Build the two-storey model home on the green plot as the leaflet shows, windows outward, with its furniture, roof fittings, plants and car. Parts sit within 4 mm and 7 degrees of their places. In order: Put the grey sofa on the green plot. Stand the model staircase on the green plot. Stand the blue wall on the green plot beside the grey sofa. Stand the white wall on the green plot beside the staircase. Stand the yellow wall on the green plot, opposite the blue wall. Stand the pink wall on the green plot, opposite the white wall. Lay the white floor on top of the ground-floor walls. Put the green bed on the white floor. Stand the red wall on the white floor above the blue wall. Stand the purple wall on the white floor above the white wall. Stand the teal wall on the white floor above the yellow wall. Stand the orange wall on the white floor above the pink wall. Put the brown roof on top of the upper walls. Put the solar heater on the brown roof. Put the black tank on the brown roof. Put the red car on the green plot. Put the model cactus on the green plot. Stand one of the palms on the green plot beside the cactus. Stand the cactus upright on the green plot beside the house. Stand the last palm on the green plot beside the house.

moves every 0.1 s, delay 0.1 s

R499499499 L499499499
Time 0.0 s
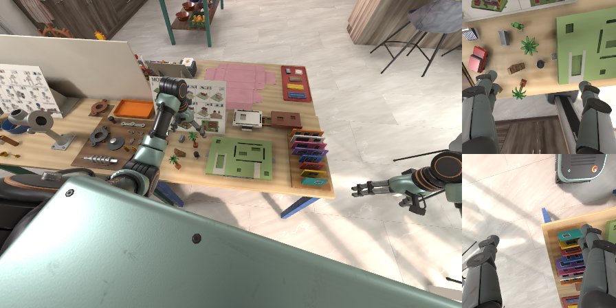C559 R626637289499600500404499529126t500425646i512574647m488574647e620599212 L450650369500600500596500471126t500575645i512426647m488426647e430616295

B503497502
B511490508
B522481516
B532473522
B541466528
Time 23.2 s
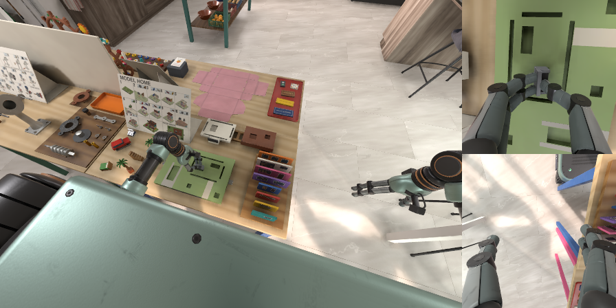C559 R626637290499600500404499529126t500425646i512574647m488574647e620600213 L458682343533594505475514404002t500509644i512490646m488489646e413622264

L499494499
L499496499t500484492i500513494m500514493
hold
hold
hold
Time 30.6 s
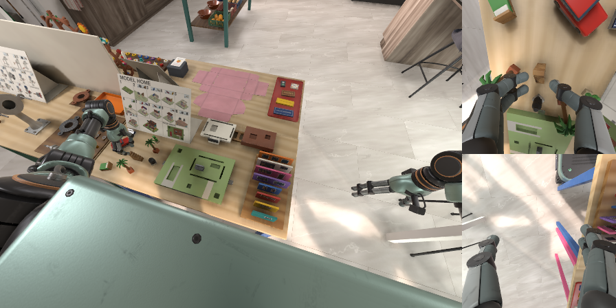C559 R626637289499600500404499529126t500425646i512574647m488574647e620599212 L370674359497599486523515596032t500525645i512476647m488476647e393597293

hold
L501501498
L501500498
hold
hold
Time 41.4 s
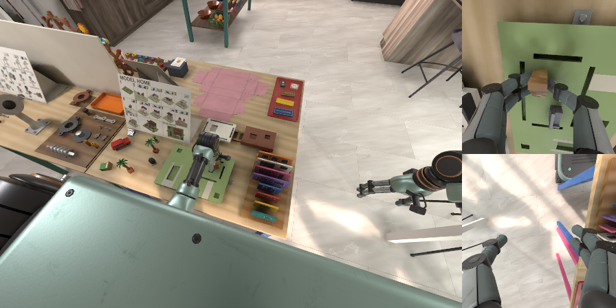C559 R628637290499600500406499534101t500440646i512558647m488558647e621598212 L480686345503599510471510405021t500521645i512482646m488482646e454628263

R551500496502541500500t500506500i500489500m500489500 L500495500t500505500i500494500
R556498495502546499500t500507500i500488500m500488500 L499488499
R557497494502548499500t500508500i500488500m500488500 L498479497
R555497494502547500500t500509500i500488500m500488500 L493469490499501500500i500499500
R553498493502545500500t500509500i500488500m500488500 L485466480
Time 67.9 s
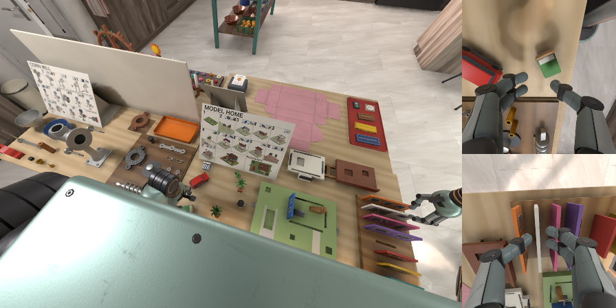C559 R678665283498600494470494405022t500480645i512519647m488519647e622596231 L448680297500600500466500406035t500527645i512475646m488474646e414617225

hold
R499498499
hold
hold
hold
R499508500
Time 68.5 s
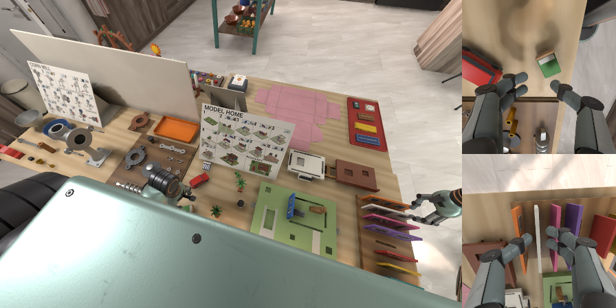C559 R678665283499600494470494405022t500480645i512519647m488519647e622596231 L448680297500600500466500406035t500527645i512475646m488474646e414617225

R500516500
R500518501500500501500
R499516500
R499513500
R499510500
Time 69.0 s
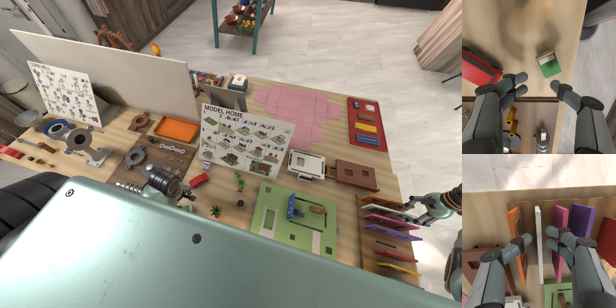C559 R678673283497600494470493405022t500480645i512519647m488519647e620597236 L448680297500600500466500406035t500527645i512475646m488474646e414617224

R499505500
R499502499
hold
hold
R499499499
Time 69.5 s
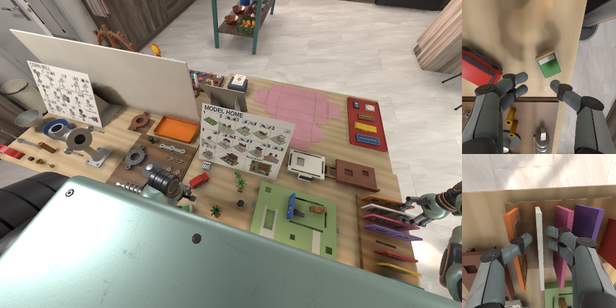C559 R678676284498600494470494405021t500480645i512519647m488519647e619597239 L448680297500600500466500406035t500527645i512475646m488474646e414617224

hold
hold
hold
Rt500504501i500494500m500495500
hold
Rm500494500
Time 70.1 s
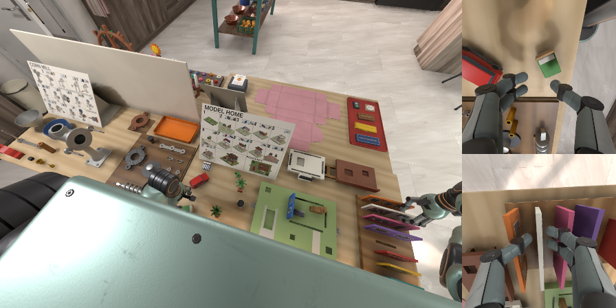C559 R678676284498600494470494405020t500481645i512518647m488519647e619597239 L448680297500600500466500406035t500527645i512475646m488474646e414617224

Rt500506500i500494500m500494500
Rt500506500i500494500m500494500
Rt500506500i500494500m500494500
Rt500506500i500494500m500494500
Rt500505498i500496498m500497498
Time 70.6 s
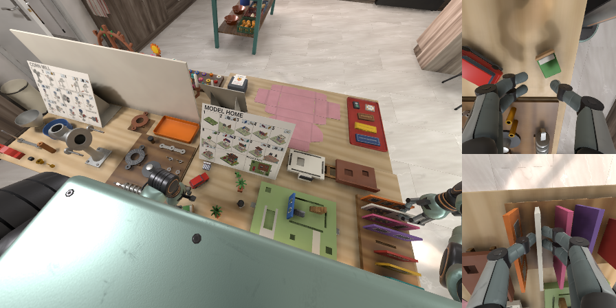C559 R678676284498600494470494405005t500488646i512510647m488511647e619597239 L448680297500600500466500406035t500527645i512475646m488474646e414617224

Rt500512494i500491496m500492496
Rt500518490i500486493m500487493
Rt500520489i500484492m500485493
R499498500m500484493
Ri500484492
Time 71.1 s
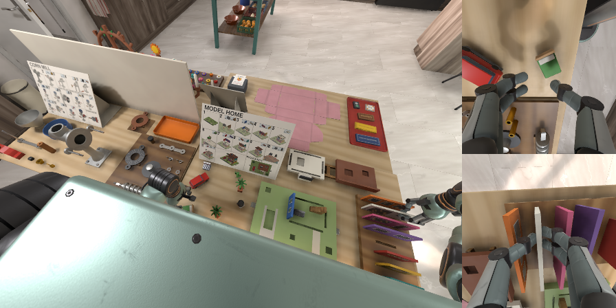C559 R678676284498600494470494405002t500490645i512509647m488509647e619597239 L448680297500600500466500406035t500527645i512475646m488474646e414617224

R499497500
R499492499
R499482499
R499467500500499499500
R497453500500498500500
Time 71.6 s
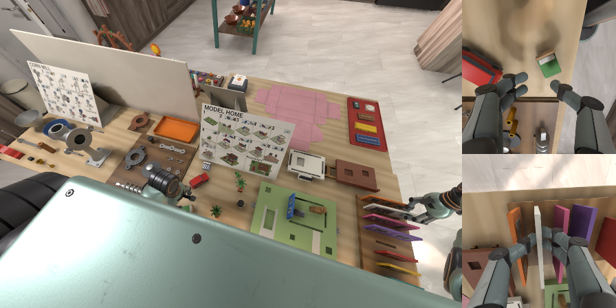C559 R678671284498600494471494405002t500490645i512509647m488509647e620597236 L448680297500600500466500406035t500527645i512475646m488474646e414617224

R488450505501489501500
R472457513501475501500
R461471520501465501500
R459490524502459502500
R457501527502456502500
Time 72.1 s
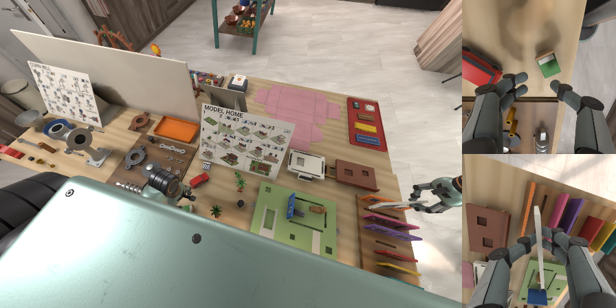C559 R666651291500600495510495401002t500490645i512509647m488509647e622596227 L448680297500600500466500406035t500527645i512475646m488474646e414617225

R457503526502456501500
R458502524502458501500
R458503526502457501500
R462503524502461500500
R469502521502468500500
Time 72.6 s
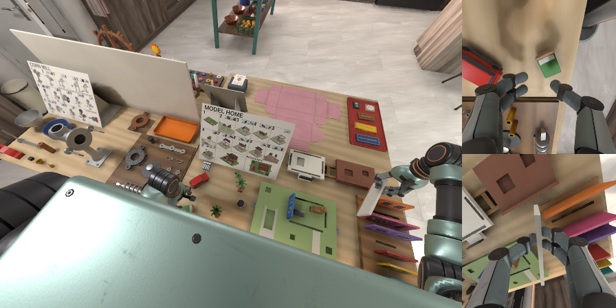C559 R644653305501600499580499440002t500490645i512509647m488510647e613606233 L448680297500600500466500406035t500527645i512475646m488474646e414617225

R477502514501476500500
R483502509501483500500
R490501505500490500500
R496500501500496500500
hold
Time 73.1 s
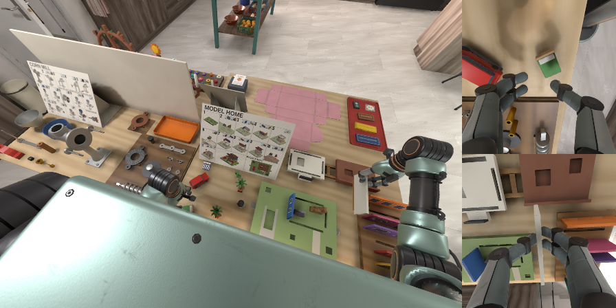C559 R634655311501600501595499470002t500490645i512509647m488510647e605611238 L448680297500600500466500406035t500527645i512475646m488474646e414617224

hold
R499498499
B496500500
B485500500
B470501500
B456501500
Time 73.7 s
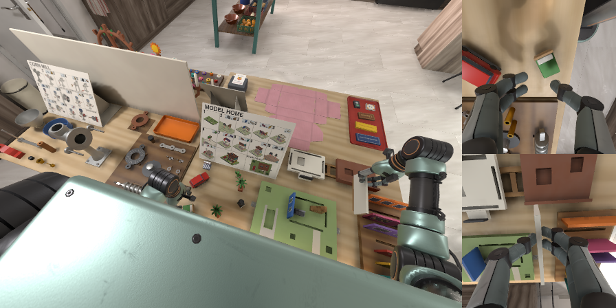C559 R634655310501600501595499470002t500490645i512509647m488510647e604611236 L447680296500600499466499406035t500527645i512475646m488474646e413617222

B447501500
B445501500
B449501500
B458501500
B472500499
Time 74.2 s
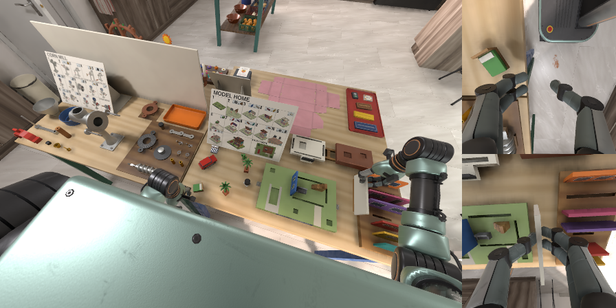C559 R635654311501600502595499470002t500490645i512509647m488510647e606612239 L448680297500600500466500406035t500527645i512475646m488474646e414617226

B488500499
hold
Rt500518491i500485493m500483492
R500500502
hold
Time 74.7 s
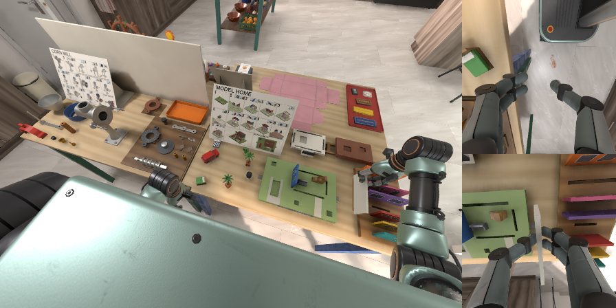C559 R634655311501600501595499470002t500490645i512509647m488510647e605611238 L448680297500600500466500406035t500527645i512475646m488474646e414617224

hold
hold
hold
hold
hold
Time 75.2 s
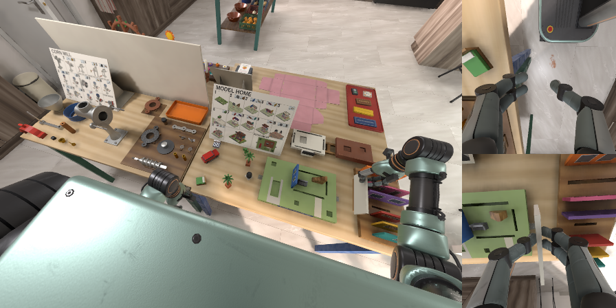C559 R634655311501600501595499470002t500490645i512509647m488509647e605611238 L448680297500600500466500406035t500527645i512475646m488474646e414617225

R494500510500492500500
R488502522501481499500
R478506535501470499500
R469509543501461498500
R463510545502454498500
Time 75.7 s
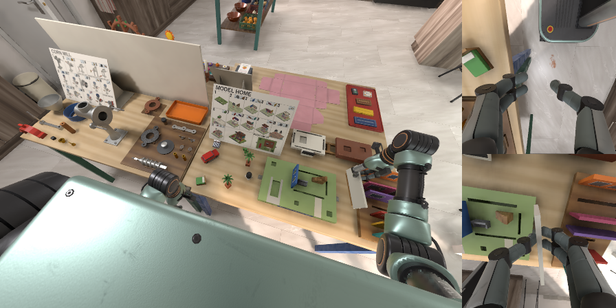C559 R630657320501600502600499496002t500490645i512509647m488509647e599612247 L448680297500600500466500406035t500527645i512475646m488474646e414617225

R459511540502452497500
R455510527502453497500
R449509516502452497500
R449509505501457497500
R453510498501464497500
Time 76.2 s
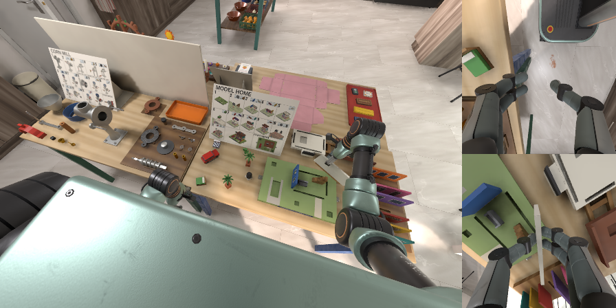C559 R607663337502600507567494574002t500490645i512509647m488509647e580614260 L448680296500600500466500406035t500527645i512475646m488474646e414617224

R467510497501475498500
R478510498501484499500
R489506500500492499500
R497503500
R499501500
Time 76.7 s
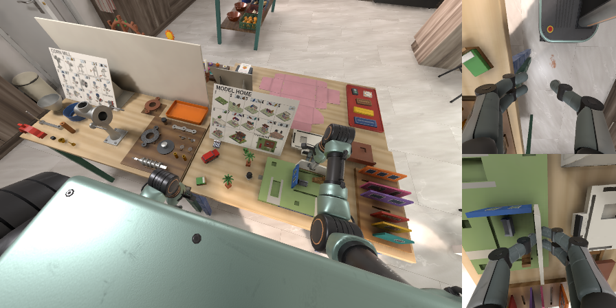C559 R591668337503600509530491595002t500490645i512509647m488509647e567619258 L448680297500600500466500406035t500527645i512475646m488474646e414617224

R500499500
hold
hold
R500499499
hold
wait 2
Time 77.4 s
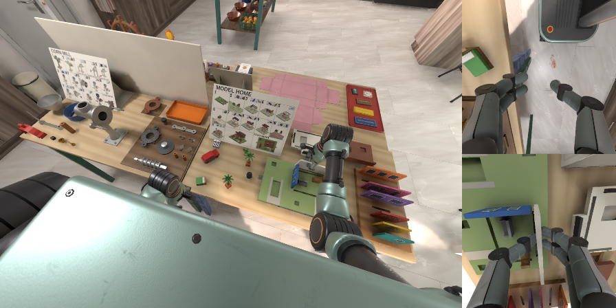C559 R591669338502600508530491595002t500490645i512509647m488509647e567619258 L448680297500600500466500406035t500527645i512475646m488474646e414617224

hold
R499500499499500499500
R498502498498501497500
R497503497497501496500
R498503497
R499503499
R500504499
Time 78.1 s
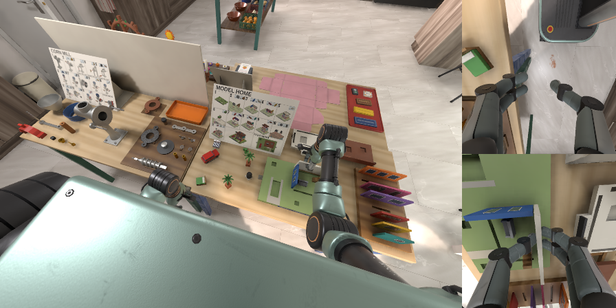C559 R590670337506600505530493595002t500490645i512509647m488509647e565618259 L448680297500600500466500406035t500527645i512475646m488474646e414617224

R500504499
R502502498
R502501498500500499500
R500502499500500497500
R498504499499500497500
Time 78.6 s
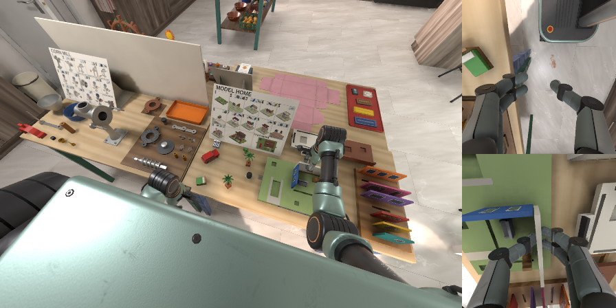C559 R591672337507600505530493595002t500490645i512509647m488509647e565619259 L448680297500600500466500406035t500527645i512475646m488474646e414617224

R497504500499500497500
R498504500
R498504500500500498500
R499503500
hold
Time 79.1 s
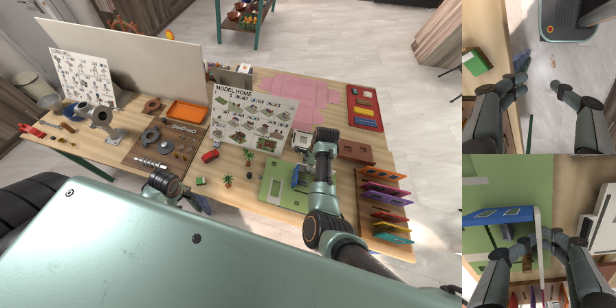C559 R590674338512599504530493595002t500490645i512509647m488509647e562618259 L448680297500600500466500406035t500527645i512475646m488474646e414617224

hold
hold
hold
R499502499
hold
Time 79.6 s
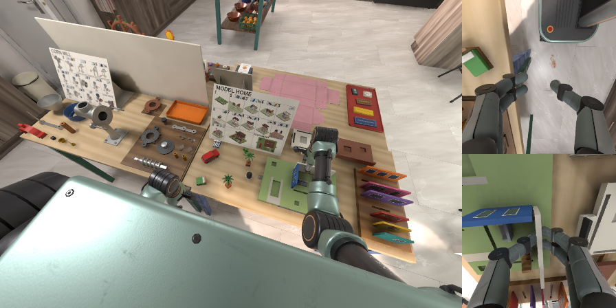C559 R590674338513599504530492595002t500490645i512509647m488509647e562618260 L448680297500600500466500406035t500527645i512475646m488474646e414617225

hold
R499496499500500502500
R500490499501500503500
R503487500504500505500
R503489500505500508500
R503493499503500506500
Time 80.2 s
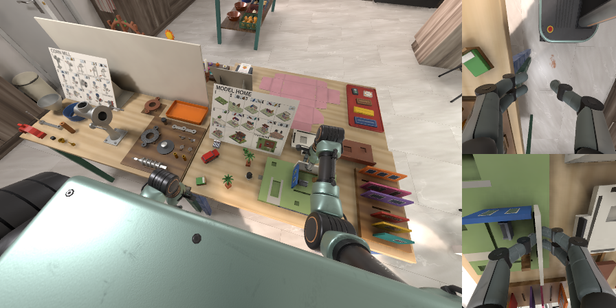C559 R590671338507600507530491595002t500490645i512509647m488509647e564619259 L448680297500600500466500406035t500527645i512475646m488474646e414617224

R501497499502500503500m500482491
R500498499
hold
hold
hold
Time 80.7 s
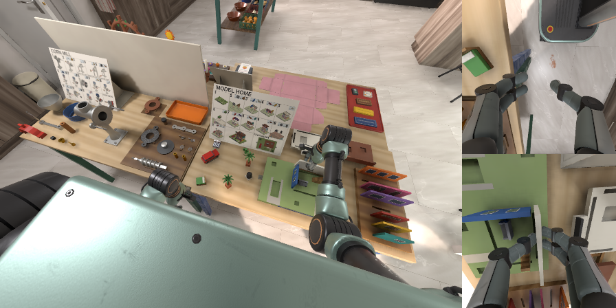C559 R590670338503600509531490595002t500490645i512509647m488509647e567619257 L448680297500600500466500406035t500527645i512475646m488474646e414617224

hold
hold
hold
R501499498
hold
R500499499
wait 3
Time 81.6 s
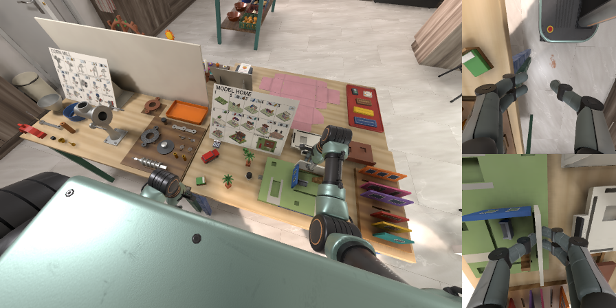C559 R590670338503600509531490595002t500490645i512509647m488509647e567619257 L448680297500600500466500406035t500527645i512475646m488474646e414617224

R499499498498500498500
R498499497497500497500
R499501497498500497500
R500504498
R500505498
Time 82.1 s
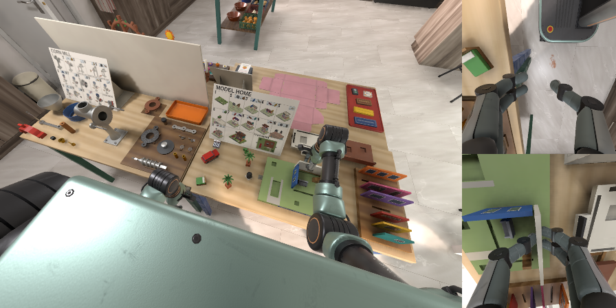C559 R590671337506600507530492595002t500490645i512509647m488509647e565619258 L448680297500600500466500406035t500527645i512475646m488474646e414617224

R502503498
R504501498
R502502498499500499500
R499503499499500497500
R497504500499500496500
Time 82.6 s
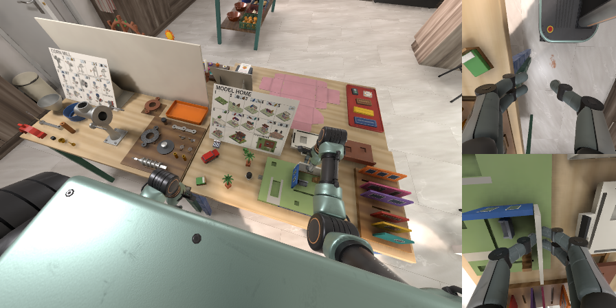C559 R591673337507600506530492595002t500490645i512509647m488509647e565619258 L448680297500600500466500406035t500527645i512475646m488474646e414617224

R497504500499500497500
R497504500500500498500
R498503500500500498500
hold
hold
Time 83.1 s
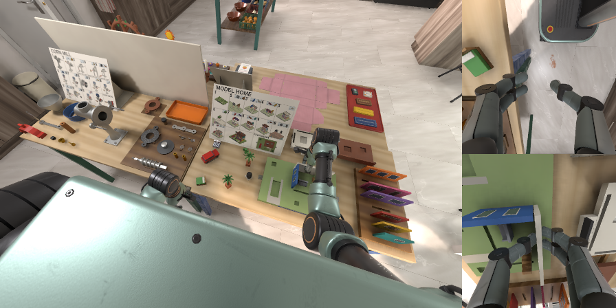C559 R590675337512599505530492595002t500490645i512509647m488509647e562619259 L448680297500600500466500406035t500527645i512475646m488474646e414617224

hold
hold
hold
R500499499
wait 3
R500500499t500512495i500490496m500488494
R500501498t500503499i500498499m500497499
Rt500499500i500501500m500501500
Rt500498500i500502500m500502500
Rt500497500i500503500m500503500
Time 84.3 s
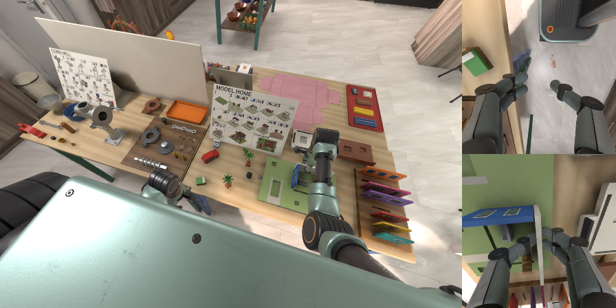C559 R590675337512599505530492595004t500489646i512510647m488510647e562619259 L448680297500600500466500406035t500527645i512475646m488474646e414617224

R500499499t500495500i500505500m500505500
R500497499t500491500i500508500m500508500
R500495499t500494500
R500487499i500504500m500504500
R502479497
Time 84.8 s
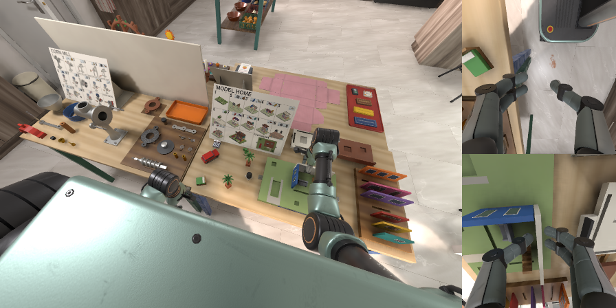C559 R590675337512599504530492595019t500481646i512517647m488518647e562619259 L448680297500600500466500406035t500527645i512475646m488474646e414617224

R516477484500500501500
R533481468500500502500
R544488458500500502500
R547495455500500502500
R548498456500500502500
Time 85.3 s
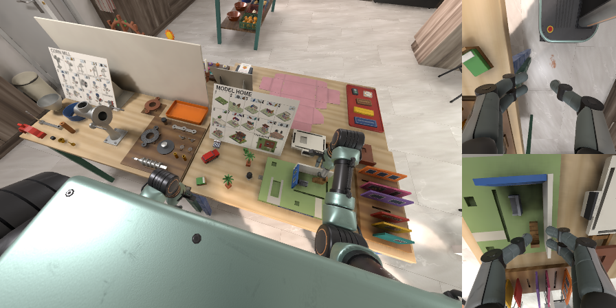C559 R602665326510599505530492595021t500480646i512519647m488519647e572622249 L448680297500600500466500406035t500527645i512475646m488474646e414617224

R549498457500500502500
R550498457500500502500
R549499457500499502500
R549499456501499503500
R547500455
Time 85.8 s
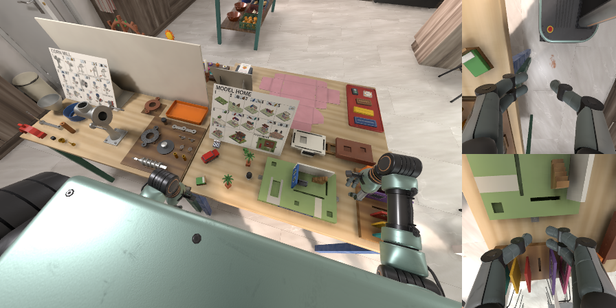C559 R628665303507600505530493595021t500480646i512519647m488519647e600617226 L448680297500600500466500406035t500527645i512475646m488474646e414617224

R545499456500500502500
R544498459500500502500
R540498463500500502500
R533499468
R525499475500500501500
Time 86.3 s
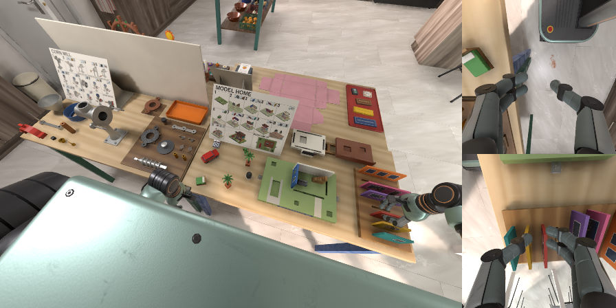C559 R653665280502600506529494595021t500480646i512519647m488519647e621596205 L448680297500600500466500406035t500527645i512475646m488474646e414617225

R515500483
R506500490
R501499495
hold
hold
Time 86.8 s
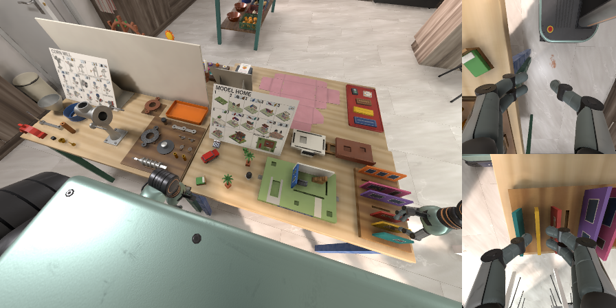C559 R661665272501600506529494595021t500480646i512519647m488519647e625588201 L448680297500600500466500406035t500527645i512475646m488474646e414617225

hold
hold
hold
hold
hold
hold
R499498500
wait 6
R497507499501500500500
R496515498
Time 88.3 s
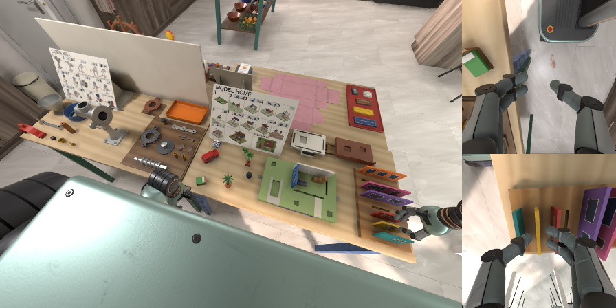C559 R661665272501600506529494595021t500480646i512519647m488519647e625588201 L448680297500600500466500406035t500527645i512475646m488474646e414617225

R497518498
R498517500
R499513500
R499509500
R499505500
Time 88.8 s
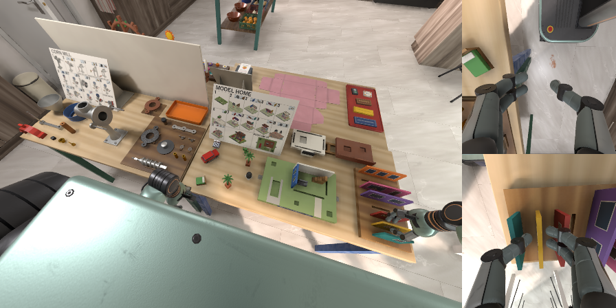C559 R660674272501600506529494595021t500480646i512519647m488519647e621595202 L448680297500600500466500406035t500527645i512475646m488474646e414617225

R500502500
hold
R499499500
hold
R500499500
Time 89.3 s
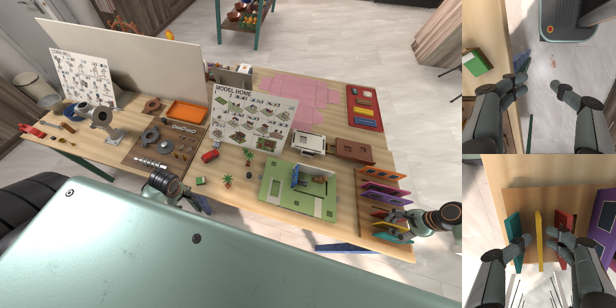C559 R660676272501600506529494595021t500480646i512519647m488519647e620597203 L448680297500600500466500406035t500527645i512475646m488474646e414617225

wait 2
R499499499
hold
Rt500505500i500495500m500495500
Rt500506500i500494500m500494500
hold
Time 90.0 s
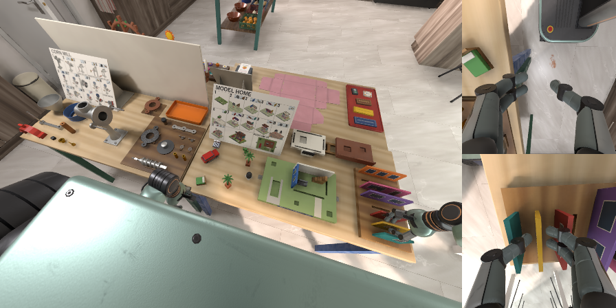C559 R660676272501600506529494595020t500481646i512518647m488518647e620597203 L448680297500600500466500406035t500527645i512475646m488474646e414617225

Rt500506500i500494500m500494500
Rt500506500i500494500m500494500
Rt500506500i500494500m500494500
Rt500501499i500498499m500494499
Rt500507496i500494497m500494497
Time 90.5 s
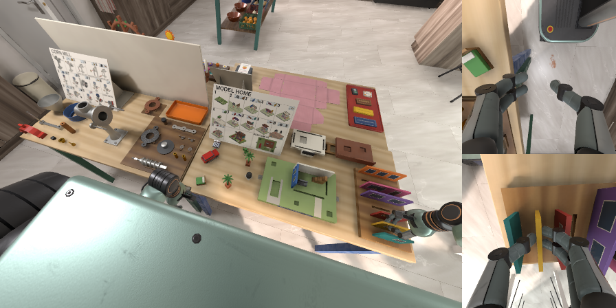C559 R660676272501600506529494595005t500489646i512511648m488511648e620597203 L448680297500600500466500406035t500527645i512475646m488474646e414617225

Rt500513493i500490495m500490495
Rt500519491i500487494m500488494
hold
R498498499m500488494
R498496499m500487494
